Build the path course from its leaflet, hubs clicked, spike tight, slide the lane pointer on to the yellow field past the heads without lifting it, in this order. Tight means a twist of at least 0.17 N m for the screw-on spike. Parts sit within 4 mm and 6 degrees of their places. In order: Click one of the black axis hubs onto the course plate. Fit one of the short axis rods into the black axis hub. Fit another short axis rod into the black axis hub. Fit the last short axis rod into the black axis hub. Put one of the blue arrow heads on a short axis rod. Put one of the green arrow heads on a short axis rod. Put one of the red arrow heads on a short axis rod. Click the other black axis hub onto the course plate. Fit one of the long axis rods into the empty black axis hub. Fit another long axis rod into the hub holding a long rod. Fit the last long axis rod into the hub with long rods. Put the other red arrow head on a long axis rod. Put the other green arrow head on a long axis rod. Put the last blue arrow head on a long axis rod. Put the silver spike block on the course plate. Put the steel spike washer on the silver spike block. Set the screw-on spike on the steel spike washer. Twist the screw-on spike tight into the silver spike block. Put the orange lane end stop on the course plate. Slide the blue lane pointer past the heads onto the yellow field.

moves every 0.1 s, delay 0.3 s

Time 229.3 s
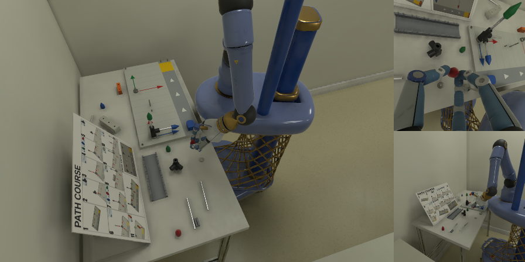C550 R496689401435574516524500597009t500471646i504502647m496501647e524570431

B531446500
B528451500
B524459500
B519468500
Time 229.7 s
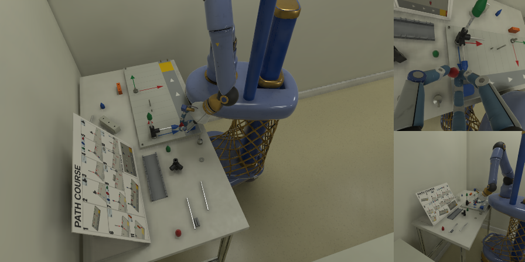C550 R485689425435574516524500597009t500471646i504502647m496501647e513570455

B512479500
B505490500
hold
hold
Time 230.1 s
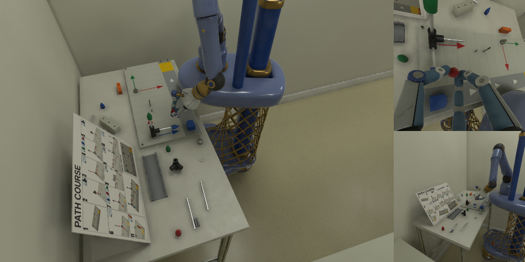C550 R476688442435574516524500597009t500471646i504502647m496501647e506570469

hold
hold
hold
R498498500497507500500
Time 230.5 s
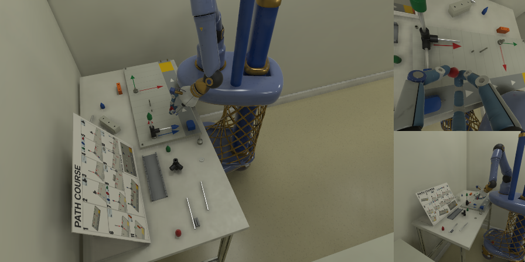C550 R476689443435574516524500597009t500471646i504502647m496501647e505570470

R496496501494515501500
R494493501490525502500
R493492501488533503500
R491492501486539504500i487493492m513494492
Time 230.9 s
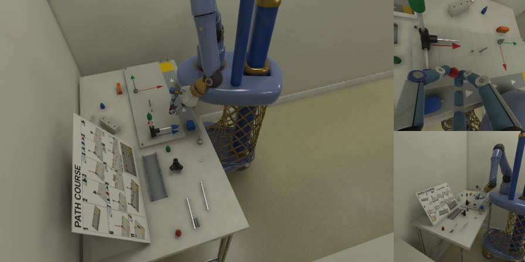C550 R476688443436575518531503595009t500471646i504502647m496501647e505570470

R491493502486542506500t500510497i486492491m514493491
R492493502487542507500t500511496i485491489m516492489
R492494501487542508500i484490489
R492495501488543510500
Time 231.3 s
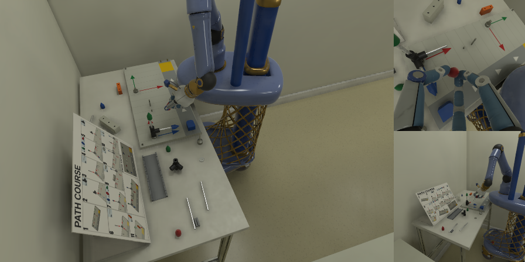C550 R473685444446577534571520567009t500472646i504502647m496501647e502571470

R492495501490543511500
R492495501491543511500i484491489
R491496502492542511500
R491497502494542512500
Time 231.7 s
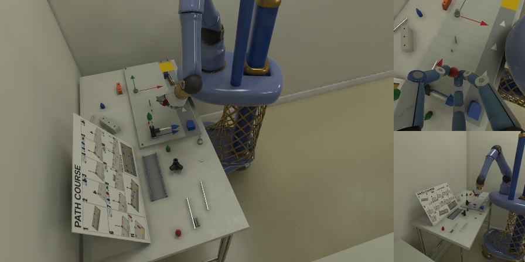C550 R470683445462578549592539509009t500472646i503502647m496500647e499573468

R492497502495543513500e494507493
R492497502496543513500
R492497502498543513500
R491498502500543514500
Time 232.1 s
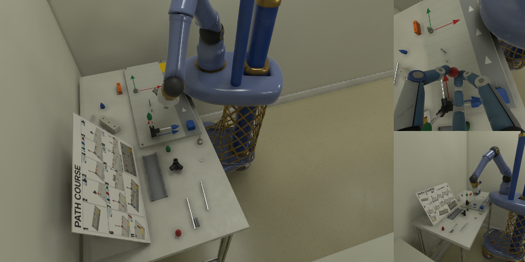C550 R467681446483579559571551451009t500472646i503502647m495500647e495576466

R491498502501543514500
R492499503502543513500
R492499503503543513500
R491499503504543513500
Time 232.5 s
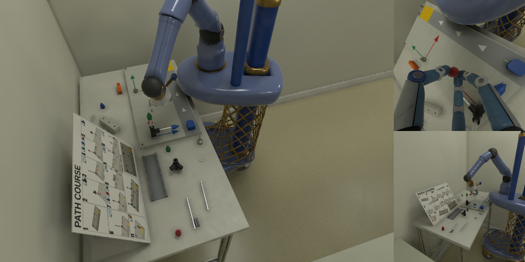C550 R464680447505579561517559421009t500472646i503502647m495500647e491579464

R492499503506543512500
R492500504507543512500t500511496
R492501504509543511500
R492501504510542510500e492507498
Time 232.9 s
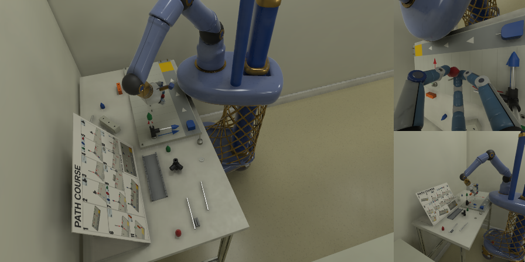C550 R461680448527579554457560433009t500472646i503502647m495500647e486582464

R492500503511542509500
R492500503512542508500
R492501504513543507500
R492501504513543506500
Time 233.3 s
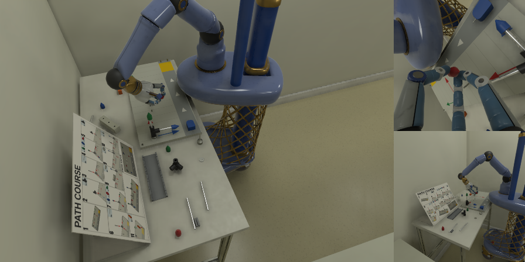C550 R459680449546578542420557481009t500472646i503502647m495499647e482585464

R493502504514542504500
R493502504515542503500
R493502504516542502500
R493502504516542500500e493503502
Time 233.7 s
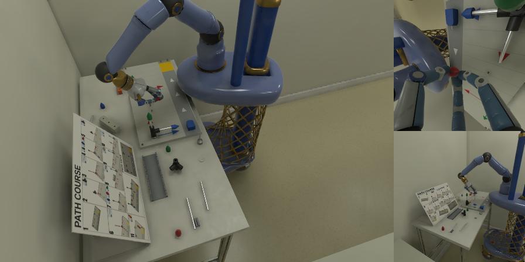C550 R456680450559577524422547542009t500472646i503502647m495500647e478586465

R492503504516541498500e494504502
R493504504516541497500e493503503
R493504504516541496500e494501505
R493504505516541494500e494501504
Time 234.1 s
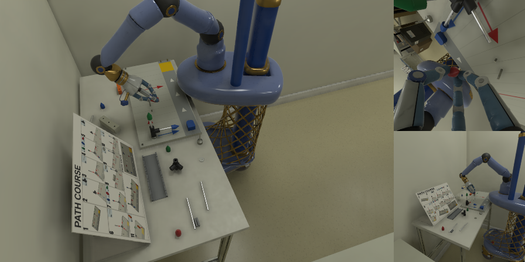C550 R453681451567574502464530588009t500472646i503502647m494499647e475588466

R493505504516541493500
R494506504515541491500
R494507504515540489500
R494508503514540488500
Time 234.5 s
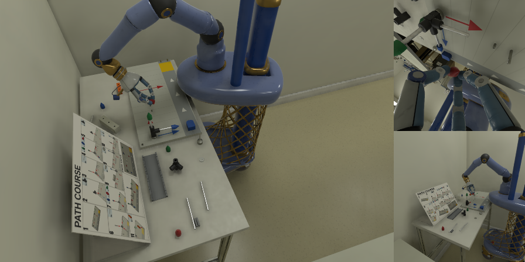C550 R450683452567571479523508597009t500472646i503502647m495499647e472589468

R495509502514539487500e496504501
R498510501512538486500e497504499
R500511499510534486500
R502511498506523490500
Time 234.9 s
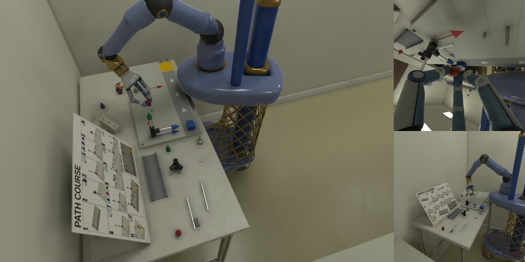C550 R447686453559568456572482567009t500472646i503502647m494499647e470590469

R502509498503511495500
R501506498t500509497i487492491m516496491
R500503499500501500500t500507498i489493493m514497493
hold
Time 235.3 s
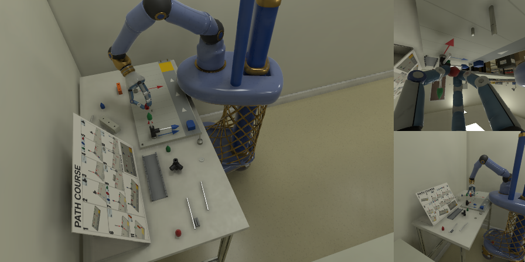C550 R447691452549564441587461530009t500472646i503502647m494499647e468591469

hold
hold
hold
hold
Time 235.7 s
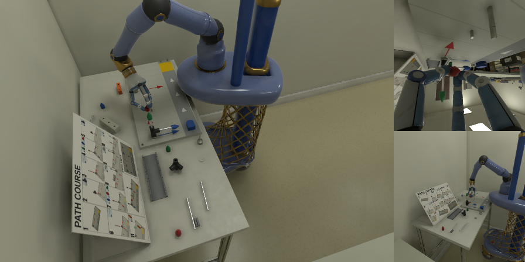C550 R447692451548564440587461528009t500472646i503502647m494499647e468592469

hold
Rt500508497
Rt500502500i491496494m511500495
Rt500496503i500502500m501507501
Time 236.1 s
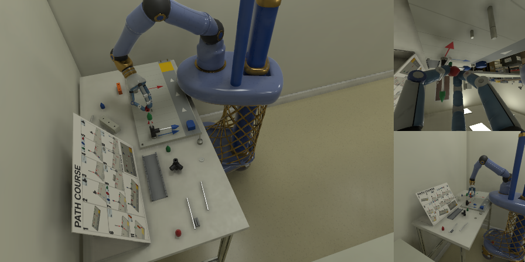C550 R447692451548564441587461529006t500475645i503501647m495497646e468592469

Rt500499503
Rt500501502m502506500
Rt500504500
Rt500505500
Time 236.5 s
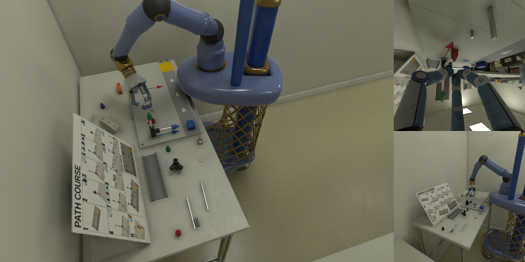C550 R447692451548564441587461529008t500477646i506502648m494497647e468592469

Rt500505500
Rt500505500
Rt500505500
R500499500t500502500i506504498m494507499
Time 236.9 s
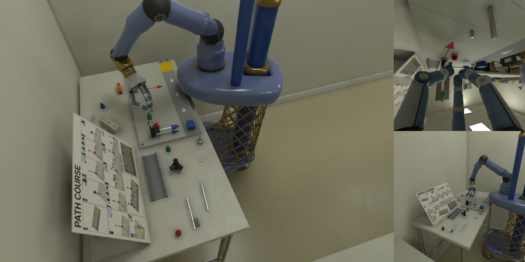C550 R447692451548564441587461529006t500481647i506503648m494500647e468592469

R500496500t500495500i511507498m489510499
R500495500502499501500t500488500i515509499m485511500
R501499500508497504500t500484500i517510500m483510500
R502505500514494508500t500487500i514508501m486508501
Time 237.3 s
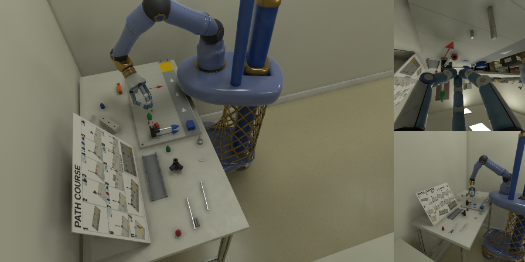C550 R447692451548564441587461529006t500486647i508505647m492504646e468591469

R503508499515490512500t500492500
R502509499514485515500i504502500
R502510499512482515500
R502510499510482513500
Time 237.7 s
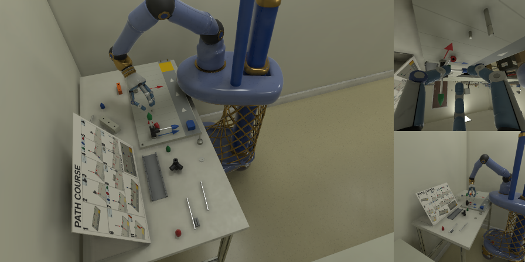C550 R448692452546575453589464529045t500469647i526515647m474515647e476588465

R501510499506487509500
R500508500503493505500
R500504501502497502500
hold
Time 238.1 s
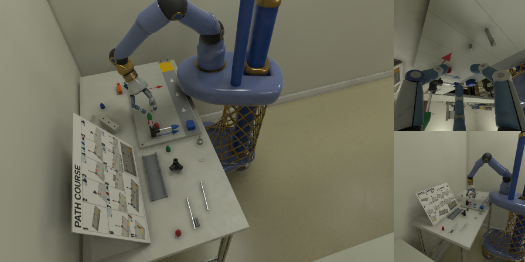C550 R448697452539589476586475545050t500467647i528516647m471517647e484587459

hold
R500500500
hold
hold
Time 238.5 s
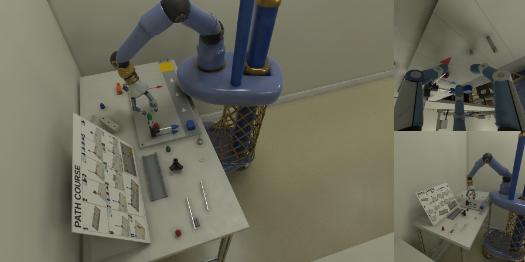C550 R448699452537591480584476548050t500467647i528516647m471517647e485588458

hold
Rt500490500i496498501m505497501
Rm504498501
Rt500492500i496498501m504498501
Ri496498501m504498501
Ri496498501m504498501
Ri496498501m504498501
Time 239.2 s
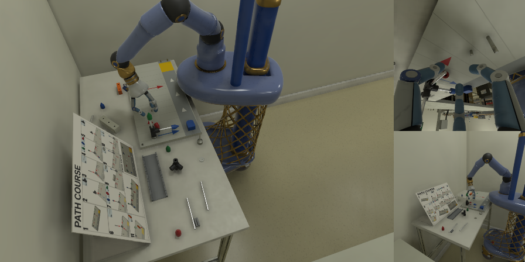C550 R448699452537591480584476548051t500458647i525514648m475515648e485588458

Ri496498501m505497501
Ri496497501m505497500
Ri495497500m506496499
Ri494496499m507496498
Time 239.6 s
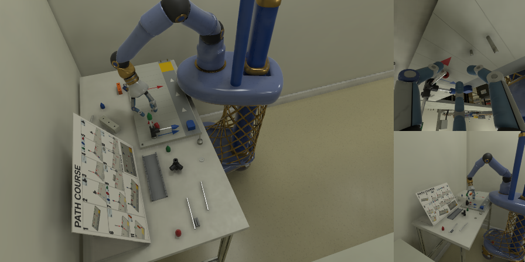C550 R448699452537591480584476548045t500457647i521512649m479512650e485588458

Ri493496498m507496498
Ri493496498m507496498
Ri493496498m507496498
R501502499i493496498m506496498
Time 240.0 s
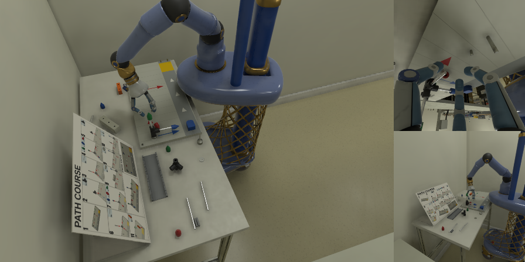C550 R448699452537591480584476548034t500457647i515508649m487508648e485588458

R502503497500499500500i495497498
R502504496
R502504497e502504495
R502504497
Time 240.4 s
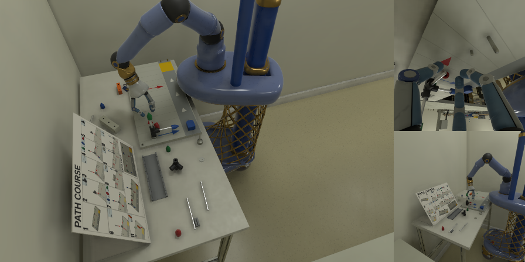C550 R448699451537591480584476549023t500457647i507504646m493503646e485588458

R502503497500499500500
R502503497
R502504497
R503504496
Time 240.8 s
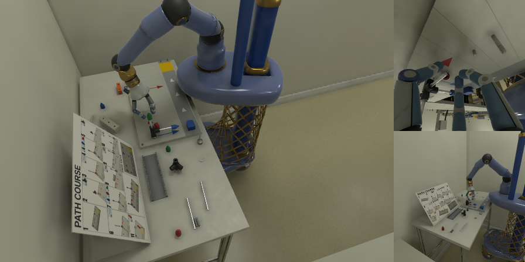C550 R449701450538591480584476549023t500457647i507504646m493503646e485590456

R503503496500499500500
R502503496
R502503497
R503502497
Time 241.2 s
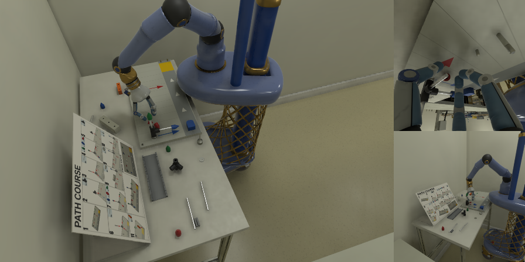C550 R450703448538591481583476550023t500457647i507504646m493503646e486590456

R503501496
R503501496
R503502496
R504502496
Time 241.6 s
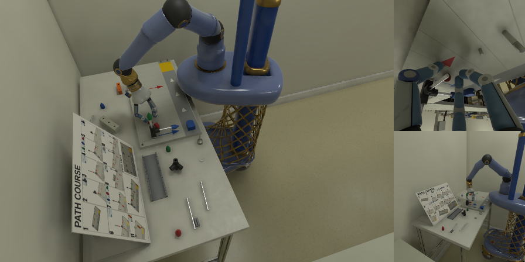C550 R451704447538591481583476550023t500457647i507504646m493503646e486591455

R504501496
R503500496
R503500495
R504501495
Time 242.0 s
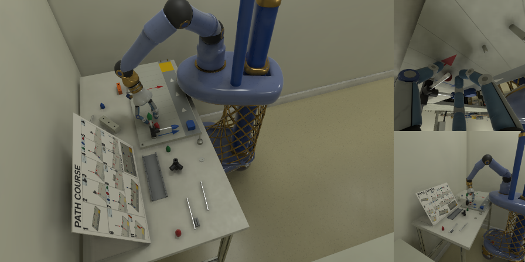C550 R453705445538591481583476550023t500457647i507504646m493503646e487591454

R504501496
R503500496
R503500496
R504501496
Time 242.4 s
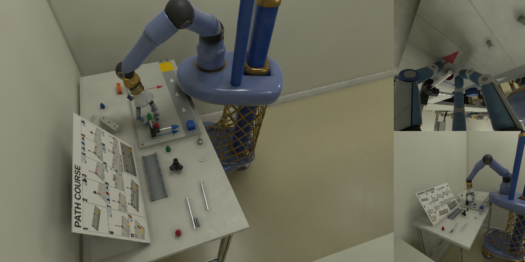C550 R454705443538591481583476550023t500457647i507504646m493503646e488591454

R504501496
R503500496
R503500496
R503500496
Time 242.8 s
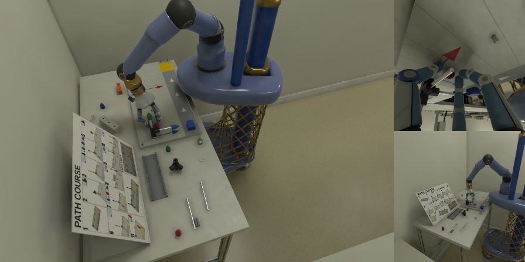C550 R456705441538591481583476550023t500457647i507504646m493503646e489591453

R504500496
R504500496
R503500496
hold
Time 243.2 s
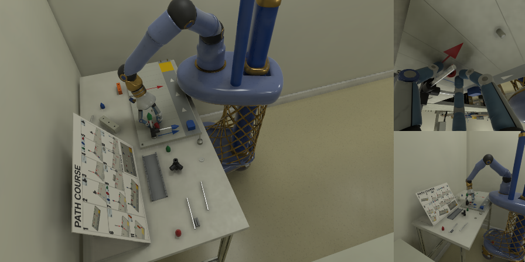C550 R457705439538591481583476550023t500457647i507504646m493503646e490591453

R501500499
hold
hold
hold
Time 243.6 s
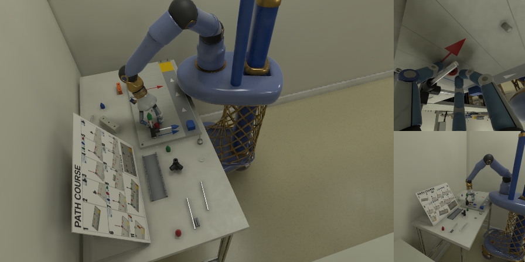C550 R458705438538591481583476550023t500457647i507504646m493503646e491591453

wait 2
R498500499t500505500i496498501m503499501
R496500498
R496500498t500505500m503499500
R497500498t500505500
Rt500505500i497499498
Rt500505500
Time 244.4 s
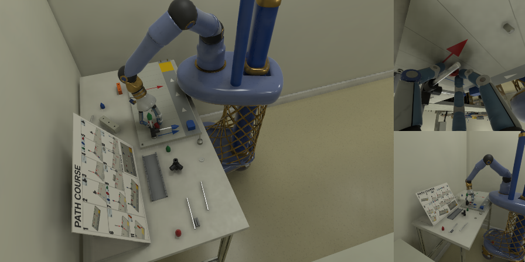C550 R457705438538591481583476550019t500462647i506503648m493502648e490591452

Rt500506500
Rt500506500
R500500500t500506500
Rt500503499i493497497m507498497
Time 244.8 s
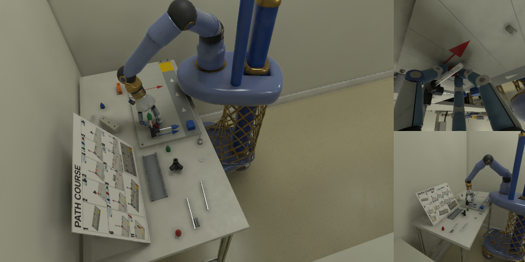C550 R456706437538591481583476550015t500468647i506502648m493502648e490592452

Rt500507497i487493492m513494492
Rt500512495i481490488m518491488
Rt500513495i481490487m519491487
Rm517491488
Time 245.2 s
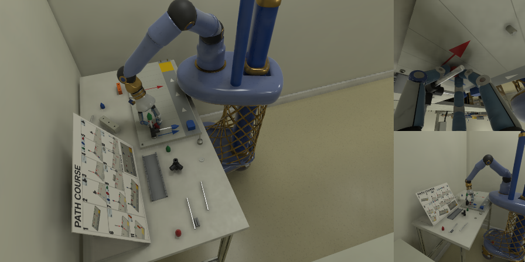C550 R456706437538591481583476550012t500471647i506502648m494502647e490592452

Rt500508497i487493491m513493492
hold
hold
hold
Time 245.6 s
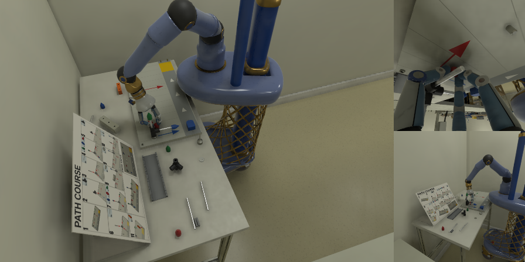C550 R456706437538591481583476550009t500472646i504502647m495501647e490592452

hold
R500500501
R499499502t500509497
R498499504
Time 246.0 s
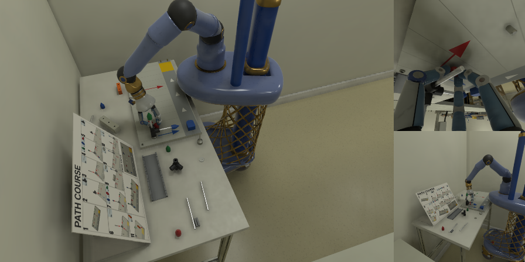C550 R456706437538591481583476550010t500472646i505502647m495501647e490592452

R497499505
R495499508
R494499511
R493499515e495501502
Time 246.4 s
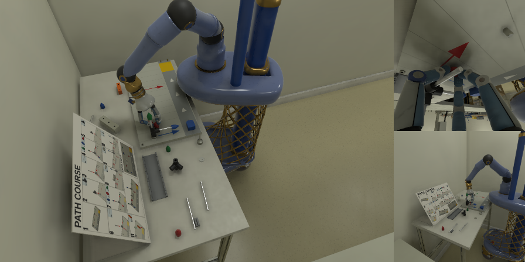C550 R455705439538591481583476550010t500472646i505502647m495501647e490592453

R493499517
R493498518
R494497519
R495495519
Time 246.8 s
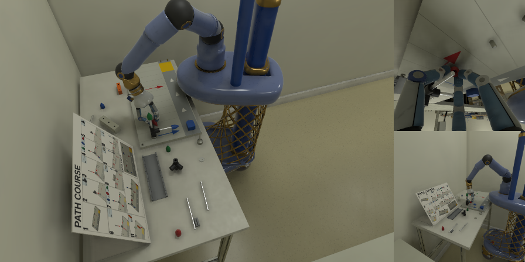C550 R453705444538591481583476550010t500472646i505502647m495501647e487592454

R497491518
R500488515
R503487511500500500500
R504488507
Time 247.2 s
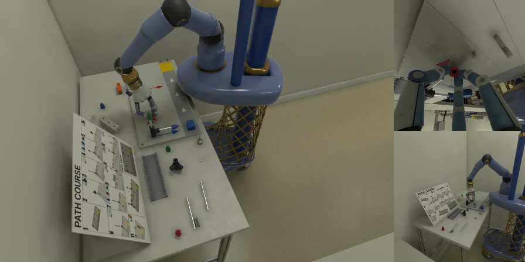C550 R451703452538591480583476550010t500472646i505502647m495501647e485590457

R503490505
R502494503
R501496502
hold
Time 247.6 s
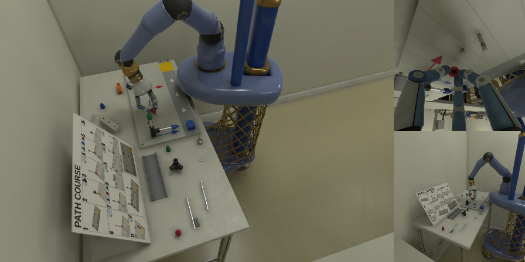C550 R452698456537591480583477550010t500472646i505502647m495501647e487585460

hold
hold
hold
hold
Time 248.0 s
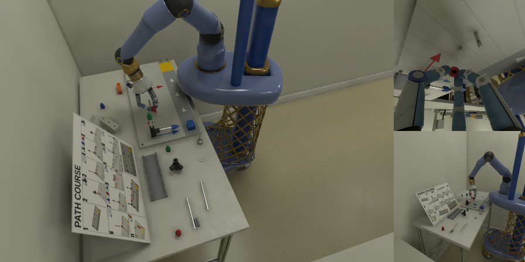C550 R452697456538591481583476550010t500472646i505502647m495501647e487585460

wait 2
R504501501499500501500
R510503501497499503500
R522507502491495508500e513486508
R530511503487490513500
R525512504489490511500i485492491m515494491
R512510503494494507500t500511496i483491489m517493489
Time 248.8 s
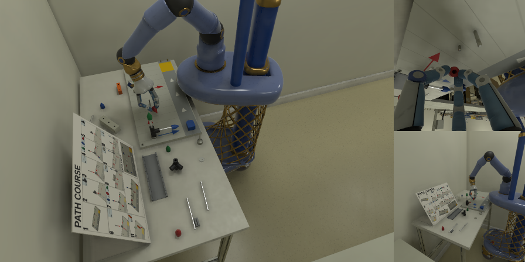C550 R455698456535591478583481552010t500472646i505502647m495501647e490582462

R503507501498497503500t500509497i485492491m515494491
Ri485493491
hold
hold
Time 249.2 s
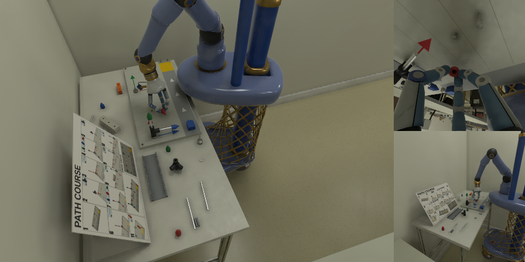C550 R463703457525592469578499563010t500472646i505502647m495501647e492578465

hold
R499501500
R499503500
R499505500
R500505500
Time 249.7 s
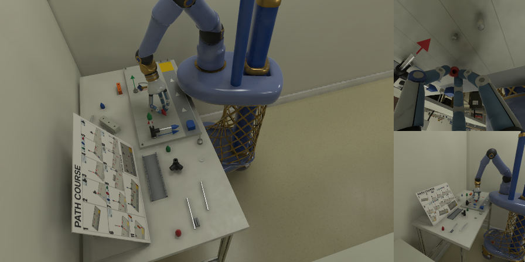C550 R463703457525592470577499563010t500472646i505502648m495501647e491579465

R500505500
R500504500
R500504500
R500504500
